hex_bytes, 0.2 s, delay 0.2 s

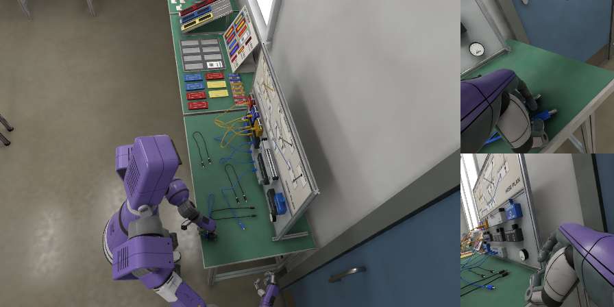R 268 1456 237, -26 50 82, 72 -47 51, 12, tips 18 28 106, 18 66 108, 6 43 74, -10 40 66. L 14 1571 449, 3 97 -23, -99 6 14, 8, tips 17 -30 107, 18 -63 107, 6 -43 74, -10 -41 66. Base. Camera 1576, 7 85 52, 100 -8 0

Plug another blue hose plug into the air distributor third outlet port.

800800800800800800E018008008008008008008008008008008008007FE81E7FE800800800EC3800800800800800800800800800800800800800800800
